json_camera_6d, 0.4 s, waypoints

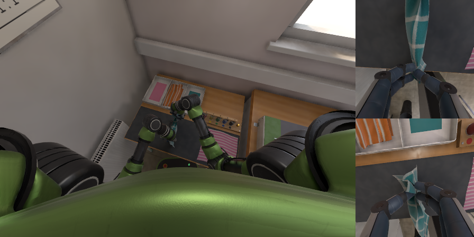R -1 -15 814, 0 40 91, 94 31 -14, 0, tips 0 -8 143, 12 8 145, -12 8 145. L -55 133 754, 0 41 91, 94 31 -14, 0, tips 0 6 143, 12 -7 145, -12 -8 145. Base. Head -3 66. Camera 877, 0 -41 -91
{"right": {"position": [-0.001, -0.015, 0.814], "rotation": [0.341, -0.859, 0.381, 0.940, 0.312, -0.136], "gripper": 0.000, "thumb": [0.000, -0.008, 0.143], "index": [0.012, 0.008, 0.145], "middle": [-0.012, 0.008, 0.145]}, "left": {"position": [-0.055, 0.133, 0.754], "rotation": [0.341, -0.858, 0.383, 0.940, 0.313, -0.136], "gripper": 0.000, "thumb": [0.000, 0.006, 0.143], "index": [0.012, -0.007, 0.145], "middle": [-0.012, -0.008, 0.145]}, "base": [0.000, 0.000, 0.000], "head": [-0.054, 1.152]}

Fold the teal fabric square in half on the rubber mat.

{"right": {"position": [0.021, 0.003, 0.834], "rotation": [0.341, -0.858, 0.384, 0.940, 0.325, -0.109], "gripper": 0.000, "thumb": [0.000, -0.001, 0.140], "index": [0.012, 0.003, 0.143], "middle": [-0.012, 0.003, 0.143]}, "left": {"position": [-0.034, 0.151, 0.774], "rotation": [0.341, -0.859, 0.382, 0.940, 0.325, -0.109], "gripper": 0.000, "thumb": [0.000, -0.002, 0.140], "index": [0.012, 0.000, 0.142], "middle": [-0.012, -0.001, 0.143]}, "base": [0.000, 0.000, 0.000], "head": [-0.055, 1.150]}
